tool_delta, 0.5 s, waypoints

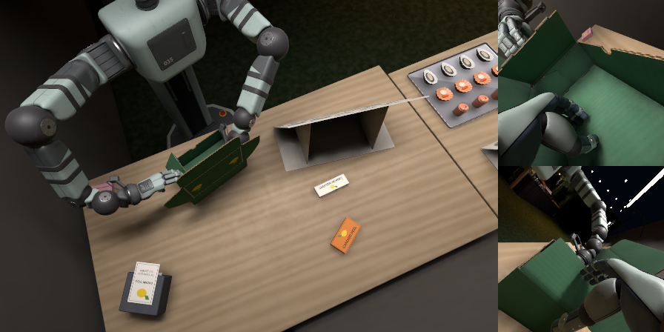R -309 830 269, 39 89 22, 78 -45 44, 78, tips 12 -6 104, 18 84 104, 3 85 105, -11 85 102. L -181 936 352, -10 99 9, 76 2 65, 26, tips 13 -20 104, 18 -58 105, 3 -59 105, -11 -59 102. Base. Camera 1732, -6 93 36, 100 6 0

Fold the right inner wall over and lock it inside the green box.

R497516526498504494501t500499500i500501501m500500500r500500500 L499503510498501500507t500500500i500499501m499486504r500500500 B500500500
